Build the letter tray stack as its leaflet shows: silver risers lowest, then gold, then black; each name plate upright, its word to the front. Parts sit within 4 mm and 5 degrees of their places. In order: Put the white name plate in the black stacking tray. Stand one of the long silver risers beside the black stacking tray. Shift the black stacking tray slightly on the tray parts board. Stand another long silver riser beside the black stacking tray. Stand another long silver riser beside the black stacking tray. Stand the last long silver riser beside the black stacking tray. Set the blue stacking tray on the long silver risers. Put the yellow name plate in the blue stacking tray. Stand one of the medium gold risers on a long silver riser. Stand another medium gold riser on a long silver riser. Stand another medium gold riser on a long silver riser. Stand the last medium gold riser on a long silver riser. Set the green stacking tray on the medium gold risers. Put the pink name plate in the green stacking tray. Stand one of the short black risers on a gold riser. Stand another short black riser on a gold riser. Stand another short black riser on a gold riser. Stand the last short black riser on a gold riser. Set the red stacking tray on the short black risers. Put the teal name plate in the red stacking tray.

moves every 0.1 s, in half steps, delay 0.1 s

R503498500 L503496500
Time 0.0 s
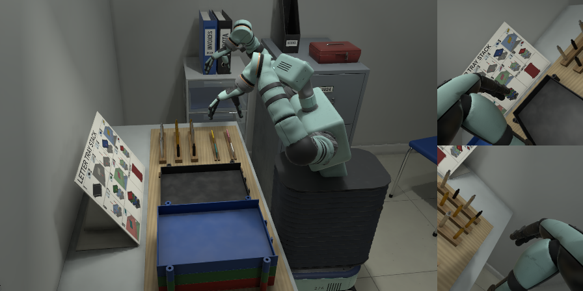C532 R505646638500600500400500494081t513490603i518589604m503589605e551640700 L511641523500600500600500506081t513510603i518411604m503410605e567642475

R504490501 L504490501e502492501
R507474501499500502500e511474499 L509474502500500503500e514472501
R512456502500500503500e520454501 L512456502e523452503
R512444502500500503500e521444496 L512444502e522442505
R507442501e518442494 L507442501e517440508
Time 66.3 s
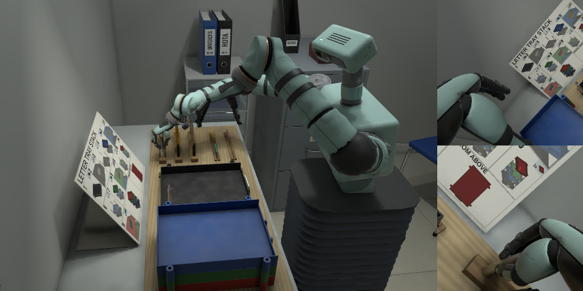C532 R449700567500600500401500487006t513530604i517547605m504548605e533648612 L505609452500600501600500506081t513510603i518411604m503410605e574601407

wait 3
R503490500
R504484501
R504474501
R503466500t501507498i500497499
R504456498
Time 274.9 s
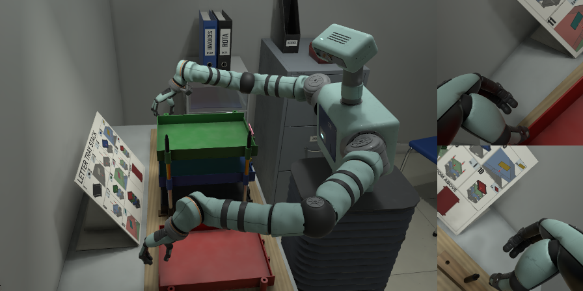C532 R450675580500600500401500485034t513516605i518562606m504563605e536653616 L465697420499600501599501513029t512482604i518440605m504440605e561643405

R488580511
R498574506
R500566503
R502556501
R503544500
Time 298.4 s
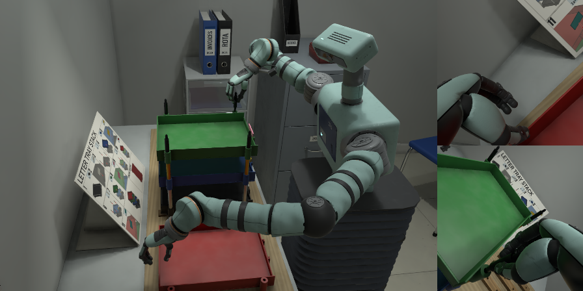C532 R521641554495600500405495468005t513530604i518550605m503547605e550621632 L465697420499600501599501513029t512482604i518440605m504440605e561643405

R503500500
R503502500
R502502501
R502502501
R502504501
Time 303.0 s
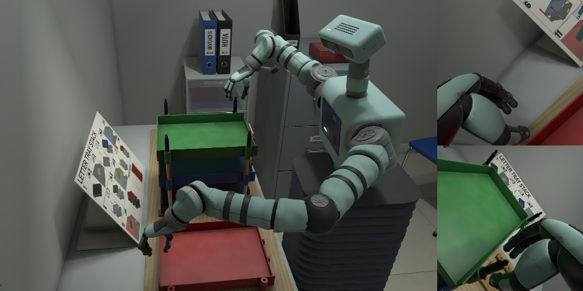C532 R521635553494600501405494468034t512516605i517563605m503562606e557605634 L466686420499600500599501513029t512482604i518440605m504440605e562641407

R496478502e511460499 L499482502e496500525
R497494500500500497500e506480499 L499498502e496510518
Le497512508
hold
L502492501500500500500
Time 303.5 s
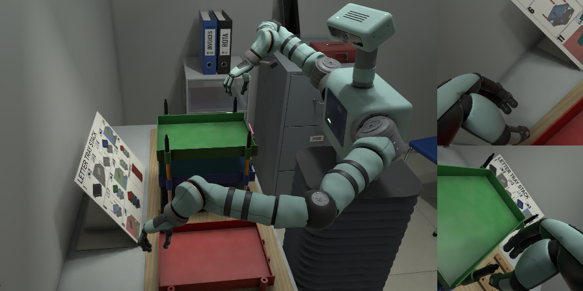C532 R520633553495600500405496468034t512516605i517563605m503562606e559600634 L465685420499600501599501513029t512482604i518440605m504440605e562642410

hold
hold
Re488522498
Re478538495
Re475544496
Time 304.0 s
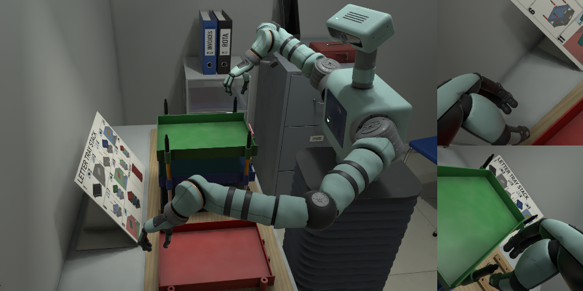C532 R521633553495600500405495468034t512516605i517563605m503562606e558601634 L466685420499600501599500513029t512482604i518440605m504440605e562642410

R500492503t500502500m500499500e482530493 L500496500
R503486502t501507499i500497500m500497499e491512495 L504502501
R505478494t500503500i500498500m500498500 L504500501499500502500
R509476479500502500500t500503500 L504498501
R513480462t500499500i500499500 L503500500
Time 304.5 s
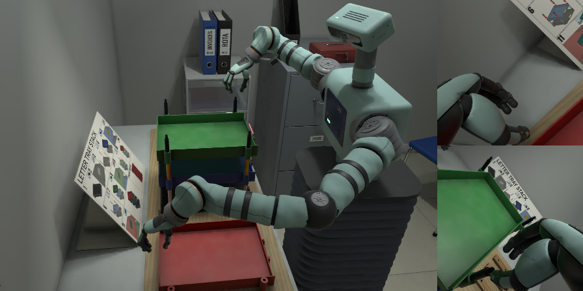C532 R521629552495600500405496469028t513520605i517561605m503560605e553605631 L466685420499600500599501513029t512482604i518440605m504440605e562642410

R514488444501504498500t500499500 L503502500500500503500
R517492434500506497500 L503502500
R523494423498506496500 L503502500
R523494416498506496500
R521494412498506499500e467472407 L503500502
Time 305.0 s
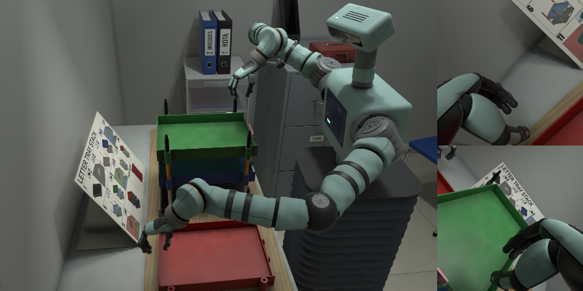C532 R525628535498600501404498473028t513519605i517560605m503560606e545598617 L466687420498600500599502513029t512482604i518440605m504440605e563643410

R522494408498506499500e473476402 L503504502500500503500
R522496408498506499500e482476401 L502506501
R522498408498506499500e489480402 L502504501499500502500
R522494408497504500500 L502500501
R523498411497504500500 L505506504500500503500
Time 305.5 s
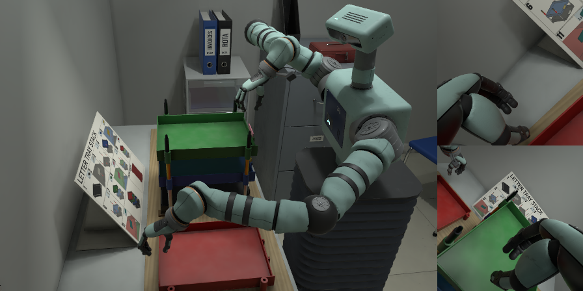C532 R531627506500600501402500479028t513519605i517560605m503560606e540588584 L465689420497600500599503513029t512482604i518440605m504440605e563645409

R521498412497504500500 L502504504499500504500
R520498411497504500500e511498406 L503506502
R519500408497504500500e515506404 L503506502500500503500
R521502407497504500500e522508405 L503504502
R520506411499504502500e527514409 L503504502499500502500
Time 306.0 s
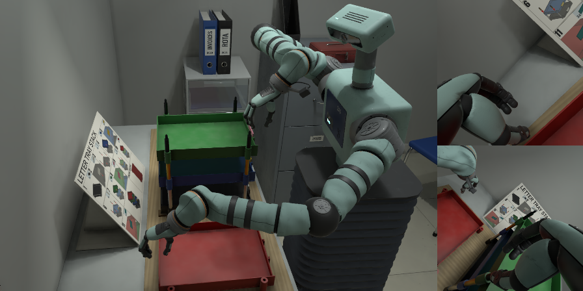C532 R536628480501600501401501484028t513519605i517560605m503560606e545586557 L466692420494600500599506513029t512482604i518440605m504440605e565646409

R518522422498504503500 L502502501
R513550439 L503504502500500503500
R508572461497502500500e495560455 L503504502
R507586482e483570473 L503504502499500502500
R506592492 L502504504
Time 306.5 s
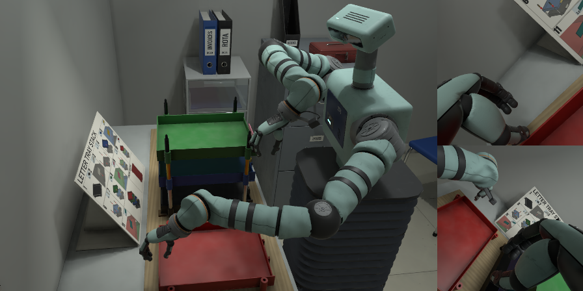C532 R538644464500600501401500487028t513519605i517560605m503560606e547597541 L466694419492600500599508513029t512482604i518440605m504440605e565647409

R508592493 L502504504499500502500
R507594491 L503504502
R506594489 L504502501500500503500
R503594492e500554484 L504502501
R504592495 L502502501
